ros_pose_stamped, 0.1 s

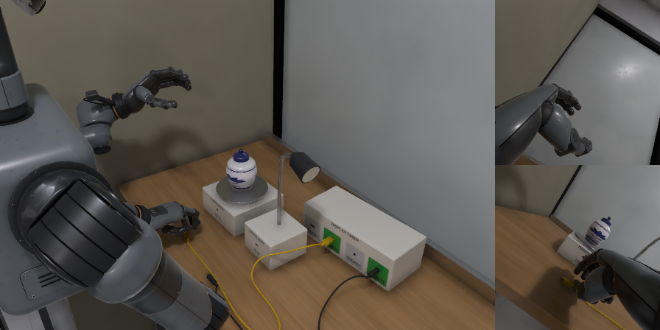R 354 180 25, 36 5 -93, 93 2 36, 15, tips 20 53 118, 27 85 125, 6 85 124, -12 33 68. L 432 278 355, 58 -81 -5, -71 -48 -51, 57, tips 17 -10 124, 27 -83 125, 6 -84 125, -16 -84 121. Base. Camera 13 -675 766, 46 72 -52, 83 -55 -2
right_pose: {position: {x: 0.3540, y: 0.1800, z: 0.0249}, orientation: {x: 0.685, y: 0.705, z: 0.145, w: 0.113}}
right_gripper: {position: 0.0152}
right_thumb: {thumb_x: 0.0201, thumb_y: 0.0530, thumb_z: 0.1177}
right_index: {index_x: 0.0270, index_y: 0.0848, index_z: 0.1246}
right_middle: {middle_x: 0.0056, middle_y: 0.0846, middle_z: 0.1241}
right_ring: {ring_x: -0.0124, ring_y: 0.0329, ring_z: 0.0675}
left_pose: {position: {x: 0.4324, y: 0.2784, z: 0.3552}, orientation: {x: 0.533, y: -0.492, z: 0.674, w: 0.140}}
left_gripper: {position: 0.0571}
left_thumb: {thumb_x: 0.0167, thumb_y: -0.0098, thumb_z: 0.1237}
left_index: {index_x: 0.0269, index_y: -0.0832, index_z: 0.1248}
left_middle: {middle_x: 0.0056, middle_y: -0.0837, middle_z: 0.1246}
left_ring: {ring_x: -0.0159, ring_y: -0.0836, ring_z: 0.1211}
base: {forward: 0.0000, left: 0.0000, turn_left: 0.000}

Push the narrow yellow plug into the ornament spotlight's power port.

right_pose: {position: {x: 0.3540, y: 0.1804, z: 0.0145}, orientation: {x: 0.685, y: 0.705, z: 0.145, w: 0.112}}
right_gripper: {position: 0.0153}
right_thumb: {thumb_x: 0.0194, thumb_y: 0.0536, thumb_z: 0.1173}
right_index: {index_x: 0.0266, index_y: 0.0844, index_z: 0.1244}
right_middle: {middle_x: 0.0056, middle_y: 0.0843, middle_z: 0.1242}
right_ring: {ring_x: -0.0128, ring_y: 0.0330, ring_z: 0.0669}
left_pose: {position: {x: 0.4322, y: 0.2779, z: 0.3551}, orientation: {x: 0.533, y: -0.492, z: 0.674, w: 0.140}}
left_gripper: {position: 0.0574}
left_thumb: {thumb_x: 0.0169, thumb_y: -0.0100, thumb_z: 0.1237}
left_index: {index_x: 0.0268, index_y: -0.0834, index_z: 0.1248}
left_middle: {middle_x: 0.0056, middle_y: -0.0836, middle_z: 0.1246}
left_ring: {ring_x: -0.0163, ring_y: -0.0843, ring_z: 0.1211}
